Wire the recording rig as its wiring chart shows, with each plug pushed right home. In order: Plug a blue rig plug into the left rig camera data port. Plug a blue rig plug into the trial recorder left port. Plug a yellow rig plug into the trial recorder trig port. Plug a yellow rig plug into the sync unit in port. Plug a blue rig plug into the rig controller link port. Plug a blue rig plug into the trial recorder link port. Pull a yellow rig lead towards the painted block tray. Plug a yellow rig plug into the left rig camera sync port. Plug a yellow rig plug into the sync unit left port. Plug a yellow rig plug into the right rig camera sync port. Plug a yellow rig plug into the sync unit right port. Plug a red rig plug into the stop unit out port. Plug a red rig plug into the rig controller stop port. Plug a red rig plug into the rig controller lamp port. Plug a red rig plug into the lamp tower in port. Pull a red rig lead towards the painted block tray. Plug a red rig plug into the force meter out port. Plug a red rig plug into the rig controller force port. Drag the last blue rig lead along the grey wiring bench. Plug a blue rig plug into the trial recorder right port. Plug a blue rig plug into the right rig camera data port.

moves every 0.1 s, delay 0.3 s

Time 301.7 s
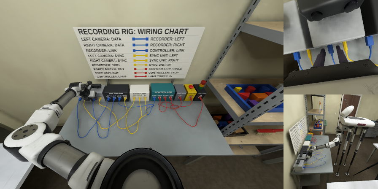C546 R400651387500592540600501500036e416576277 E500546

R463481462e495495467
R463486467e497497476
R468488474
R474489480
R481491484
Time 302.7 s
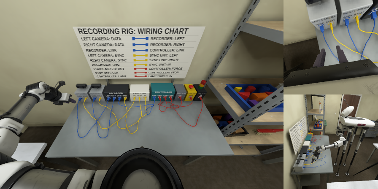C546 R375631360500591541600500500036e412568254 E500546

hold
hold
hold
hold
hold
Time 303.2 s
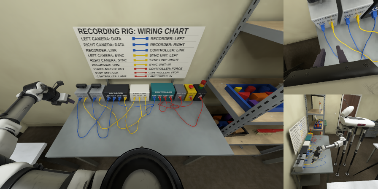C546 R375630360500591541600500500036e412568254 E500546

hold
hold
hold
hold
hold
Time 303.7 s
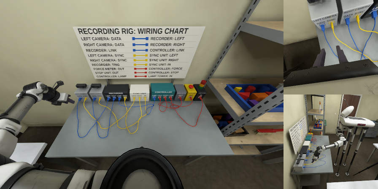C546 R375630360500591541600500500036e412568254 E500546

done
